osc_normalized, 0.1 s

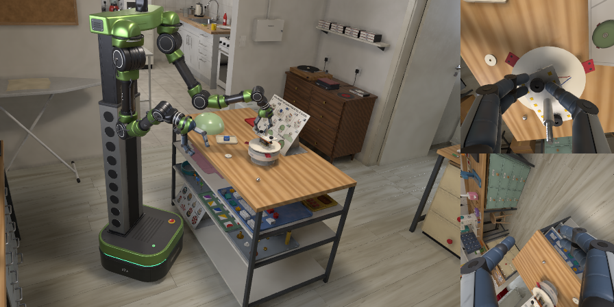R 505 -361 327, 62 -12 -78, -78 -1 -62, 72, tips 0 -45 145, 12 44 147, -12 44 147. L 668 290 185, -7 -3 -100, 92 38 -8, 26, tips 0 22 146, 12 -21 146, -12 -22 147. Base. Camera 1010 -1755 1093, -22 86 -47, 95 29 9

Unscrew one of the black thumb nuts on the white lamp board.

[0.000, 0.000, 0.000, 0.000, 0.000, 0.000, -0.15, 0.000, 0.000, 0.000, 0.000, 0.000, 0.000, 0.000, 0.000, 0.000, 0.000, 0.000, 0.000, 0.000, 0.000, 0.000, 0.56, 0.000, 0.000, 0.000, 0.000, -0.010, 0.001, 0.000, 0.000, 0.000, 0.000, 0.000, 0.000]
